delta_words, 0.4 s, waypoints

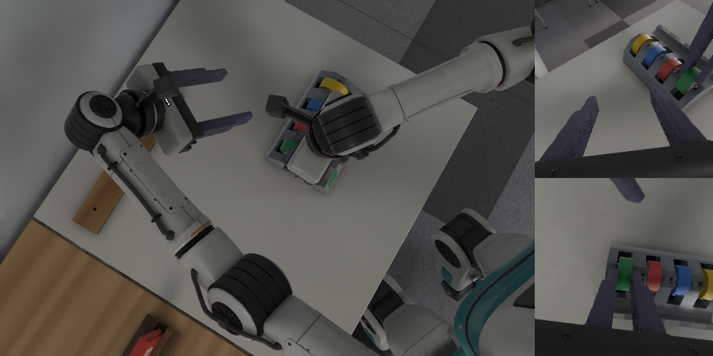R 47 881 206, -19 98 11, 52 0 86, 18. L -66 846 287, 63 69 36, 50 0 -87, 74. Base. Camera 971, -1 98 18, 100 1 0

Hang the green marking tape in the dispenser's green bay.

R down 11 ccw 1 close 18 L right 0 B500500500
